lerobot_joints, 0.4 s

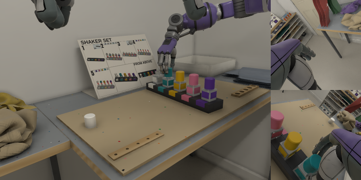R joints 117 85 -103 88 -54 63 107, 432 -416 120, 0 -1 -100, 44 90 -1, 46, tips 15 16 124, 23 77 125, 6 77 125, -10 40 66. L joints 104 77 -45 127 73 -103 60, 430 329 332, 0 1 -100, -94 -34 0, 96, tips 15 12 123, 21 -106 124, 4 -106 125, -13 -107 122. Torso joints 436. Base. Camera 389 512 318, 20 -93 -30, -98 -20 -5
{"right_j1.pos": 116.6, "right_j2.pos": 85.2, "right_j3.pos": -103.0, "right_j4.pos": 88.3, "right_j5.pos": -53.9, "right_j6.pos": 63.4, "right_j7.pos": 106.8, "right_grip.pos": 47, "right_thumb_x.pos": 14.9, "right_thumb_y.pos": 16.5, "right_thumb_z.pos": 124.1, "right_index_x.pos": 23.4, "right_index_y.pos": 76.9, "right_index_z.pos": 125.3, "right_middle_x.pos": 6.2, "right_middle_y.pos": 77.1, "right_middle_z.pos": 125.3, "right_ring_x.pos": -9.9, "right_ring_y.pos": 40.2, "right_ring_z.pos": 65.6, "left_j1.pos": 104.0, "left_j2.pos": 76.9, "left_j3.pos": -45.3, "left_j4.pos": 126.6, "left_j5.pos": 72.9, "left_j6.pos": -102.9, "left_j7.pos": 59.8, "left_grip.pos": 100, "left_thumb_x.pos": 15.0, "left_thumb_y.pos": 12.0, "left_thumb_z.pos": 123.1, "left_index_x.pos": 21.1, "left_index_y.pos": -105.7, "left_index_z.pos": 124.2, "left_middle_x.pos": 4.0, "left_middle_y.pos": -106.2, "left_middle_z.pos": 125.3, "left_ring_x.pos": -12.5, "left_ring_y.pos": -106.9, "left_ring_z.pos": 121.5, "t1.pos": 436.1, "forward.pos": 0.0, "left.pos": 0.0, "turn_left.pos": 0.0}

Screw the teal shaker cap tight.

{"right_j1.pos": 116.5, "right_j2.pos": 67.4, "right_j3.pos": -105.2, "right_j4.pos": 67.3, "right_j5.pos": -51.1, "right_j6.pos": 94.6, "right_j7.pos": 61.5, "right_grip.pos": 47, "right_thumb_x.pos": 14.9, "right_thumb_y.pos": 17.1, "right_thumb_z.pos": 124.1, "right_index_x.pos": 23.4, "right_index_y.pos": 77.0, "right_index_z.pos": 125.3, "right_middle_x.pos": 6.2, "right_middle_y.pos": 77.2, "right_middle_z.pos": 125.2, "right_ring_x.pos": -9.9, "right_ring_y.pos": 40.3, "right_ring_z.pos": 65.8, "left_j1.pos": 103.8, "left_j2.pos": 77.0, "left_j3.pos": -45.4, "left_j4.pos": 126.6, "left_j5.pos": 72.9, "left_j6.pos": -102.7, "left_j7.pos": 59.8, "left_grip.pos": 100, "left_thumb_x.pos": 15.0, "left_thumb_y.pos": 12.0, "left_thumb_z.pos": 123.1, "left_index_x.pos": 21.1, "left_index_y.pos": -105.7, "left_index_z.pos": 124.2, "left_middle_x.pos": 4.0, "left_middle_y.pos": -106.2, "left_middle_z.pos": 125.3, "left_ring_x.pos": -12.5, "left_ring_y.pos": -106.9, "left_ring_z.pos": 121.5, "t1.pos": 436.8, "forward.pos": 0.0, "left.pos": -0.1, "turn_left.pos": 0.0}
